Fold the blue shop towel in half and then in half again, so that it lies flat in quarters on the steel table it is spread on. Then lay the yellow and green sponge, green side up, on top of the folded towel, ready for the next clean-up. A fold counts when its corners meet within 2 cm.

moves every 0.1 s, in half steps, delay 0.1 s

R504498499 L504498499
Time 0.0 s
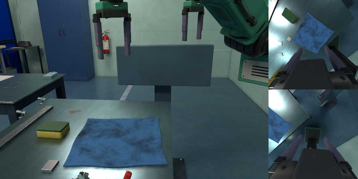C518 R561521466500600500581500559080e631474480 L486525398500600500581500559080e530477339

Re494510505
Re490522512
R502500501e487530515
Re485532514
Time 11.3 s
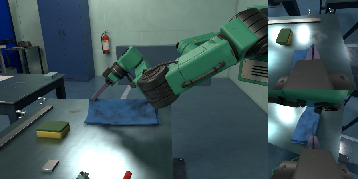C518 R518580447431572492488500599004e620519486 L456579451430572504506501600003e518542378

R507544546 L505544545
R506534535 L505536533502502501500
R505518518 L501518517
L501504504
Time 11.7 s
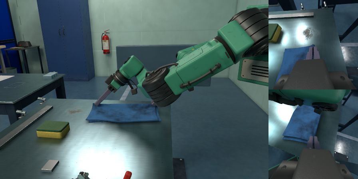C518 R519588455431572492488500599004e623523487 L457587459430571504507500600003e520545385

R502498499
hold
L502498499
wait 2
R503496497
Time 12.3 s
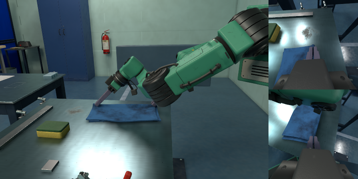C518 R519588455431572492488500599004e623523487 L457587459430572505507500600003e520545385

hold
hold
hold
R502498499500500500520 L502498499500500500521
hold
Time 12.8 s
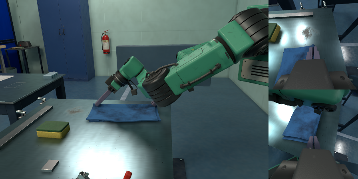C518 R519587454431572492488500599004e623523487 L457587459430572505507500600003e520545385

hold
hold
R503486503 L503486503
R504466507 L502464507
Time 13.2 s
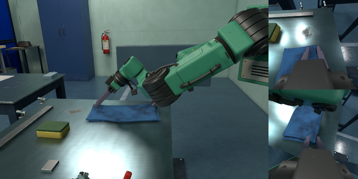C518 R519587454431572492488500599024e623522487 L457587459430572505507500600024e520544385

R507456506 L513456504499508498500
R510458501 L531466493498522491500
R515458498 L549474481496536484514e480484435
R518456495 L564474475494548479500e477472422
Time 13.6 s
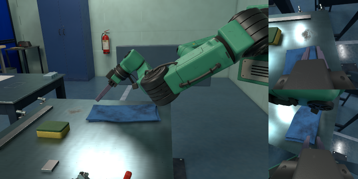C518 R520579456431572492488500599024e626518489 L461580459435575512518500598024e517542378

R520456496 L573472472490554476500
R521460498 L577474473488556476500
R521466498 L576480475486558477500
R521472500 L576486475483558478500
